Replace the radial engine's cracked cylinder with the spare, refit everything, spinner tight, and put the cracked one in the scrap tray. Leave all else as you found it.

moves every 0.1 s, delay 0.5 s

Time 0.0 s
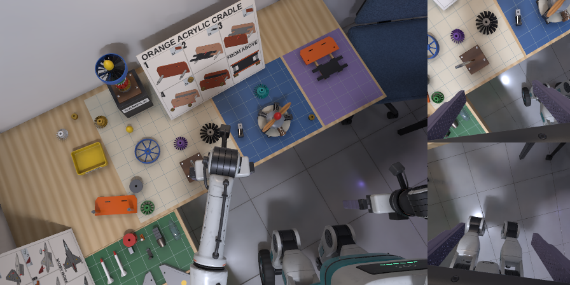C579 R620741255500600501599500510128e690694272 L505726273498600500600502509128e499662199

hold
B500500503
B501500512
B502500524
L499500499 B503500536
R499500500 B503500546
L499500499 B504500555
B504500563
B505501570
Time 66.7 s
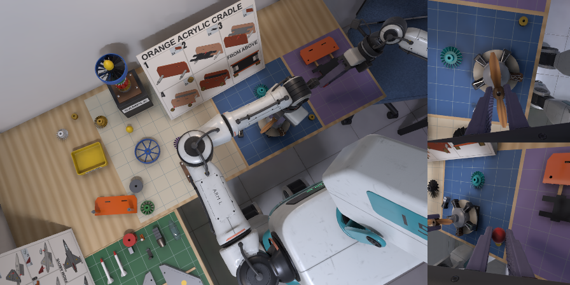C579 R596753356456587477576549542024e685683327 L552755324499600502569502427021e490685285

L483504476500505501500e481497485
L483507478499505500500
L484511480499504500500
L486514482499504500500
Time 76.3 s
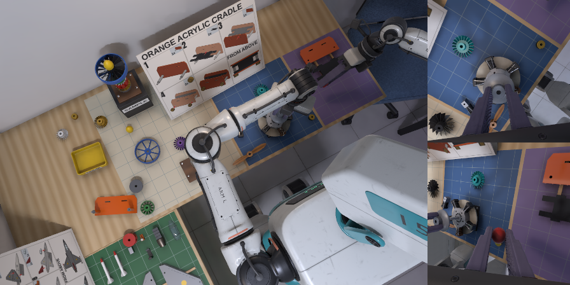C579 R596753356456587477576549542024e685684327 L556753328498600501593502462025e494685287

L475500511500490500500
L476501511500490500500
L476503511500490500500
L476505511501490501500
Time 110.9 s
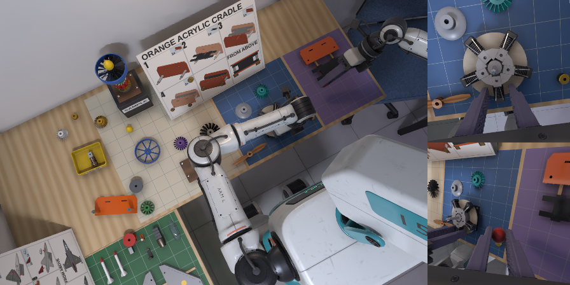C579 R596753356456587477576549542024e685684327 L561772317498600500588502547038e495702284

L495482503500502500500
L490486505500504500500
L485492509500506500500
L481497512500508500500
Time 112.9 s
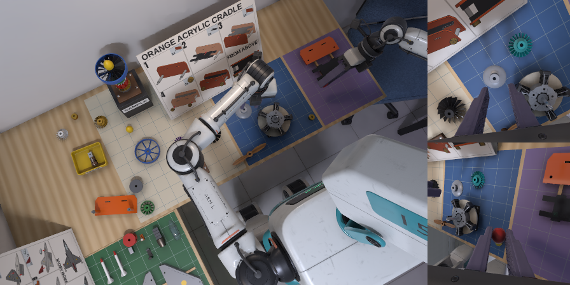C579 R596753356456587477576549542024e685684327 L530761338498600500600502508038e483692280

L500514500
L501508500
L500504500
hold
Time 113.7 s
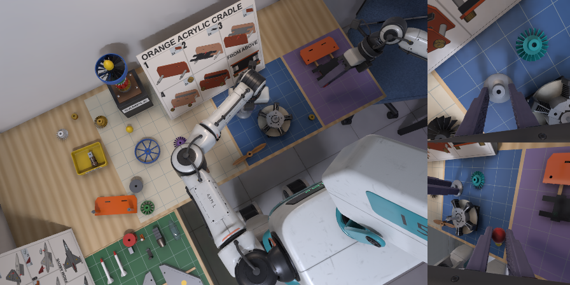C579 R596753356456587477576549542024e685684327 L528778339498600500600502505038e485701279

L500500500500500500462
hold
hold
hold
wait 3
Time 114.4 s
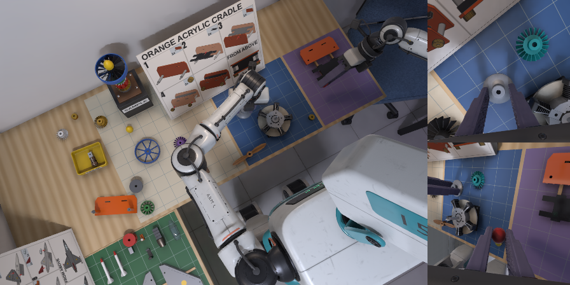C579 R596753356456587477576549542024e685684327 L528779339498600500600502505038e485702279

hold
L500497500
L499493500
L499488501
L500484501
L501480500
L500477500e498485503
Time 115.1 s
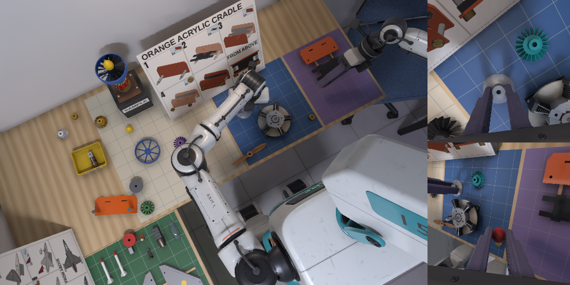C579 R596753356456587477576549542024e685684327 L528779339498600500600502505025e485702279

L500475500
L501474500499501500500
L504475498499502500500
L508477497500504500500
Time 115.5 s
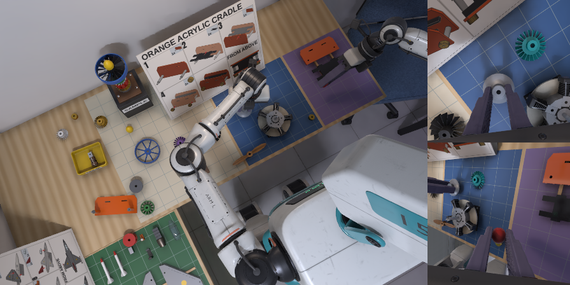C579 R596753356456587477576549542024e685684327 L528774339498600501600502505025e484700279

L511479496500506500500
L514482494500507500500
L516487493500508500500
L518492492500508500500
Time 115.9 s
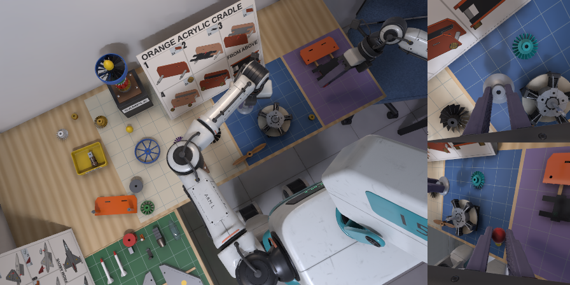C579 R596753356456587477576549542024e685684327 L528763339498600500600502504025e483693280

L520496491499508500500
L521499491499508500500
L521500491500508500500
L521500490500508500500
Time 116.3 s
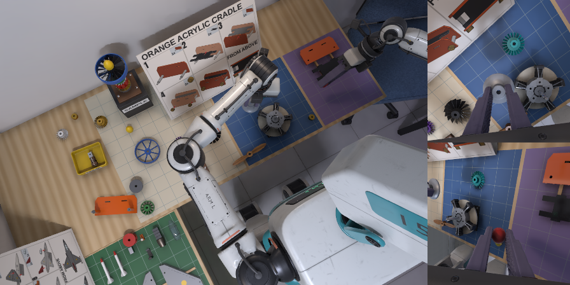C579 R596753356456587477576549542024e685684327 L533754338498600501600502496025e484689281

L520500490500508500500
L519500491500508499500
L516501493500508499500e506497503
L514502494500508500500e508498504
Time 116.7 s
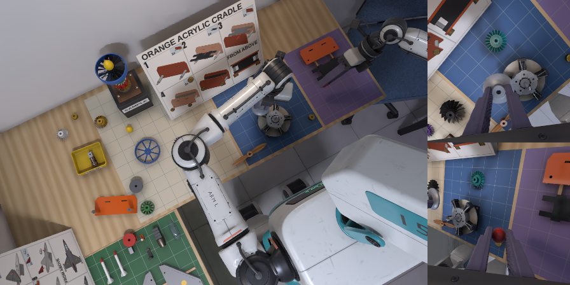C579 R596753356456587477576549542024e685684327 L541752334498600500599502484025e487689283

L511502496500506500500e508500504
L508503497500504500500
L504503499
L502503499
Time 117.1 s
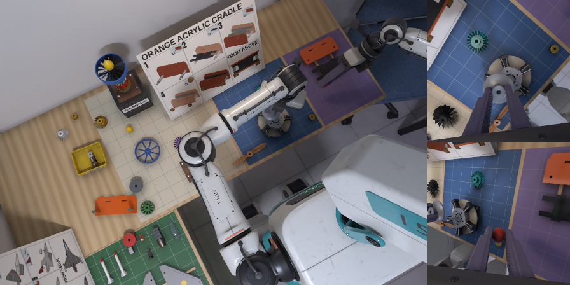C579 R596753356456587477576549542024e685684327 L550752330498600501596502472025e491689285

L501503500
L500502500
hold
hold
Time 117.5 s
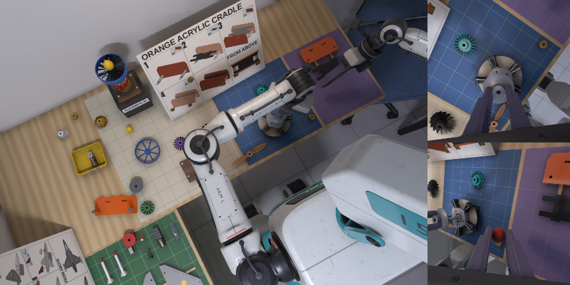C579 R596753356456587477576549542024e685684327 L555753328498600501593502463025e494689286

L500501500
L500503500
L500504500
L500504500
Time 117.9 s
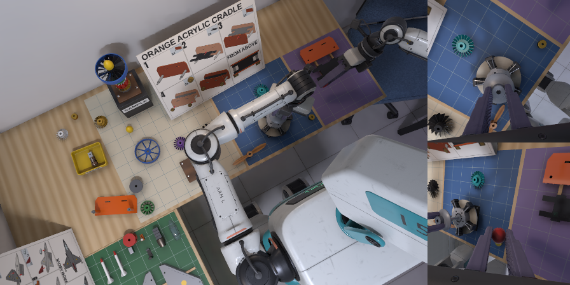C579 R596753356456587477576549542024e685684327 L555754328498600501593502463025e494689286

L500505500
L500505500
L500505501
L500505501
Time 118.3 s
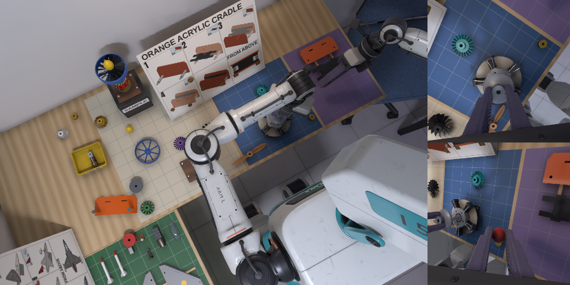C579 R596753356456587477576549542024e685684327 L555755328498600501593502463025e494690286

L500505500
L500504499
L500503499
L500502500
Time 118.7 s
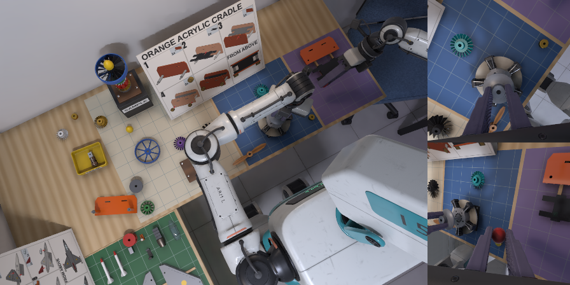C579 R596753356456587477576549542024e685684327 L555757328498600501593502463025e494691286

hold
L500501500
hold
hold
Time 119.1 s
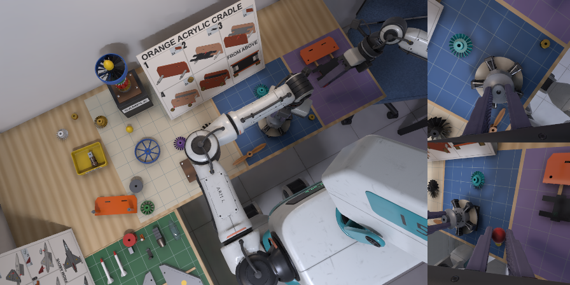C579 R596753356456587477576549542024e685684327 L555759328498600501593502463025e494692286

L500500500
L500501500
L500502500
L500503500
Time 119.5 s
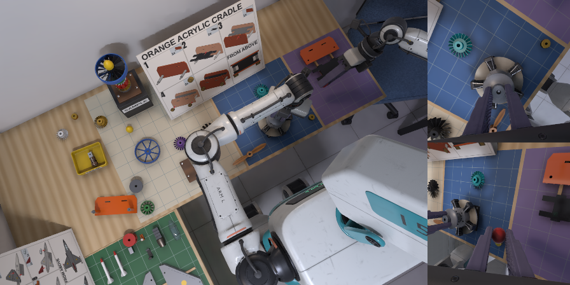C579 R596753356456587477576549542024e685684327 L555759328498600501593502463025e494692286

L500505500
L500506500
L500507500
L500507500
L501507500
L501507499
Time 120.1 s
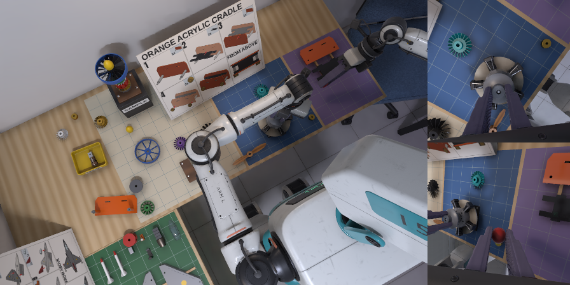C579 R596753356456587477576549542024e685684327 L555760328498600501593502463025e494693286

L500507499
L500506499
L500505500
L500504500
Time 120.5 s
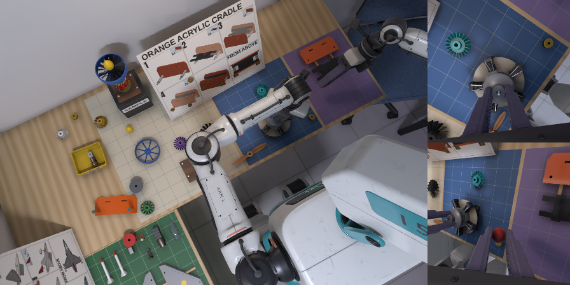C579 R596753356456587477576549542024e685684327 L555763328498600501593502463025e494694286

L500503500
L500504500
hold
hold
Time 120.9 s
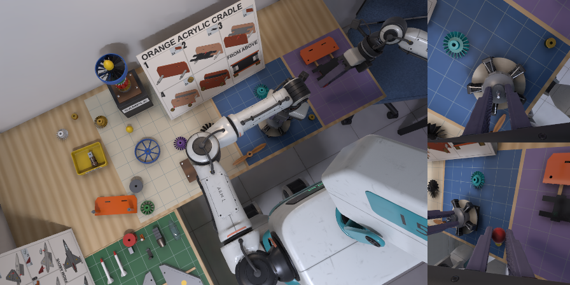C579 R596753356456587477576549542024e685684327 L556766328498600501593502463025e494696286

L500502500
L499501500
L500500500
hold
hold
L500500500500500500514
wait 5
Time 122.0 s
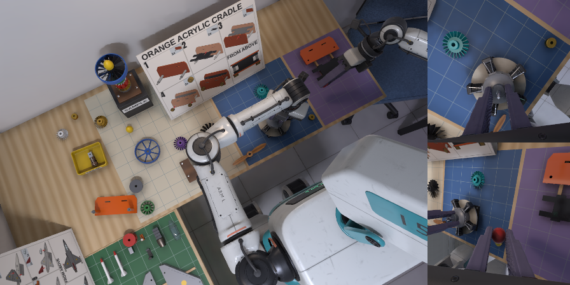C579 R596753356456587477576549542024e685684327 L555766328498600501593502463025e494696285

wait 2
L500497500
L500493500
L499488500
L499484500
L500482500500501500500
L500482498
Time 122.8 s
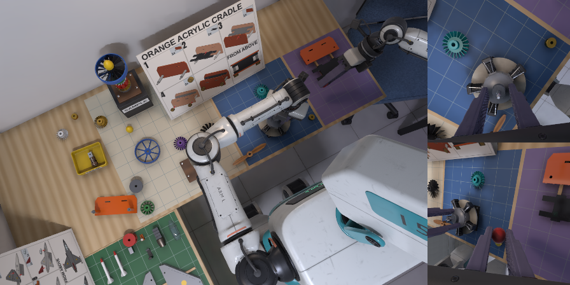C579 R596753356456587477576549542024e685684327 L555766328498600501593502463039e494696285

L496485495500503500500
L492489491500506500500e489491496
L489494486499509500500
L487498484499511500500
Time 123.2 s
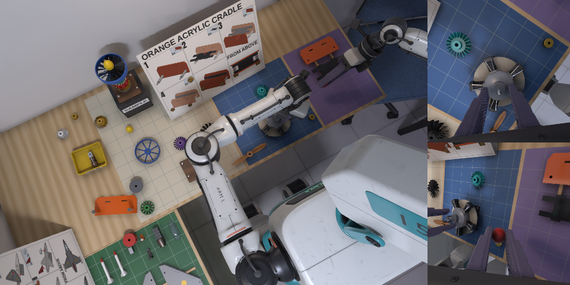C579 R596753356456587477576549542024e685684327 L555762328498600501593502463039e494694286

L485500481500512500500
L484500478500512500500
L483500477499512500500
L482501476499512501500
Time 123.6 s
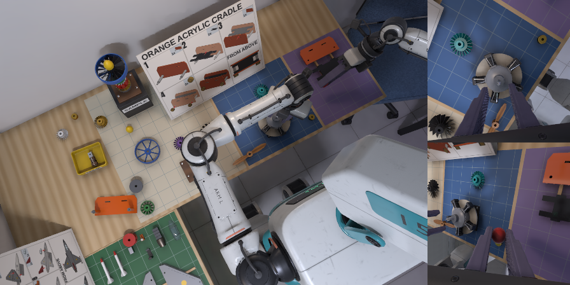C579 R596753356456587477576549542024e685684327 L554755326498600502591502458039e491690285

L482503475500512501500
L483506476500512500500
L484511478499511500500
L485516480499511500500
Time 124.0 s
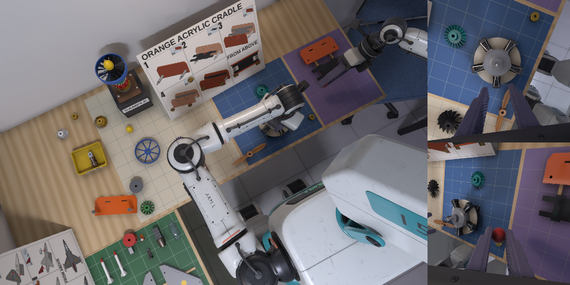C579 R596753356456587477576549542024e685684327 L548754318499600502582502443039e483690280

L487521482499511500500
L489523486500510500500
L492525490500507500500e494507491
L496526495500504500500e498509495
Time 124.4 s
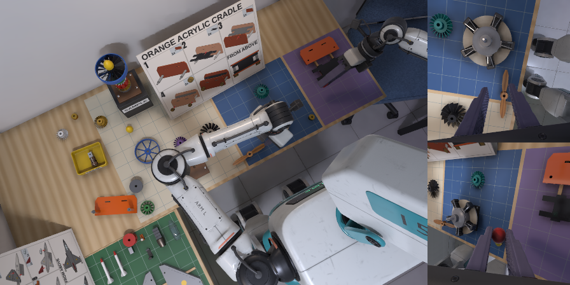C579 R596753356456587477576549542024e685684327 L540756307499600503570503429039e473691273

L498525498
L499523499
L499520499
L500516500
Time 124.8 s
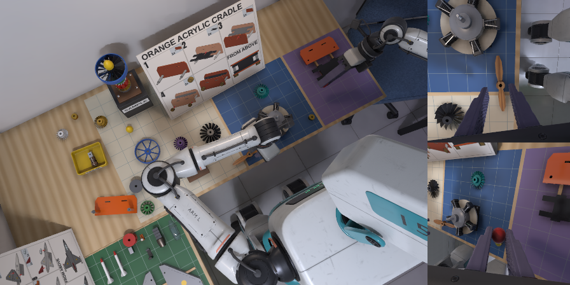C579 R596753356456587477576549542024e685684327 L534764300499600502557502418039e467695266

L500512500
L500508500
L501504500
L501501500
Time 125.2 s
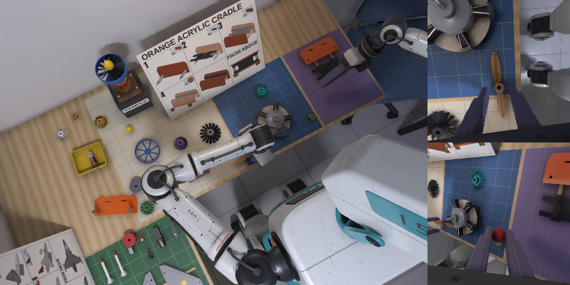C579 R596753356456587477576549542024e685684327 L533775298499600502554502416039e467700264

hold
hold
L500500500500500500461
hold
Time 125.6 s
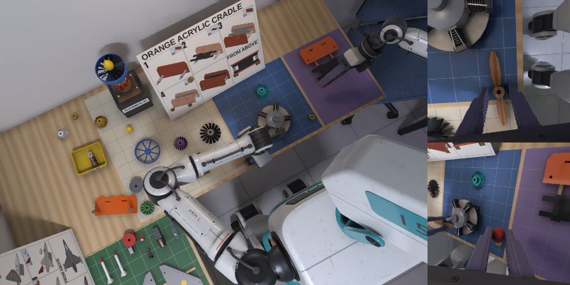C579 R596753356456587477576549542024e685684327 L533781298499600502554502416039e467703263

hold
hold
hold
hold
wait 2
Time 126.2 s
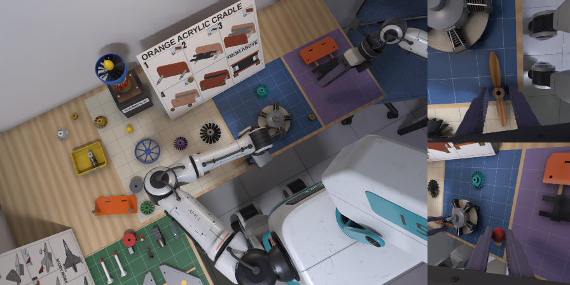C579 R596753356456587477576549542024e685684327 L533781298499600502554502416030e467703263

L500496500
L499492500
L499487500
L500482500
L500478500
L500476500
L500474501
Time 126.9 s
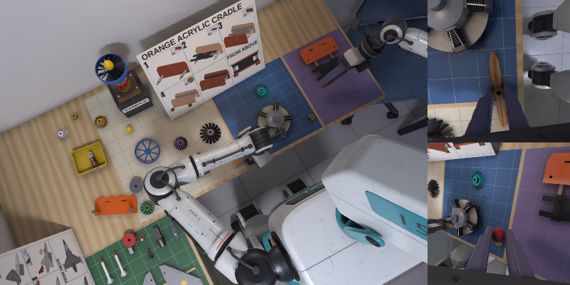C579 R596753356456587477576549542024e685684327 L533780298499600502554502416021e467703263

L501473502
L503474505499499500500
L505476509499498500500
L509480513500497500500
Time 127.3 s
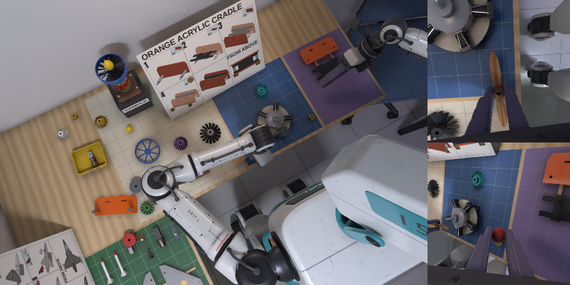C579 R596753356456587477576549542024e685684327 L533773298500600503554502416021e466699264

L511485516500496501500e514488516
L514491518500496500500
L516496520500496500500
L517500522501496500500
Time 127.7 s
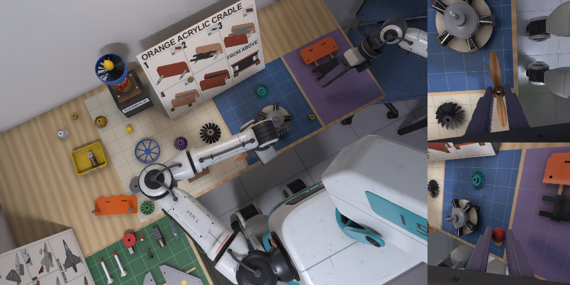C579 R596753356456587477576549542024e685684327 L534761299499600502555502417021e466694265

L518501523501496500500
L518501524501496500500
L517500524501495500500
L516499522501495499500
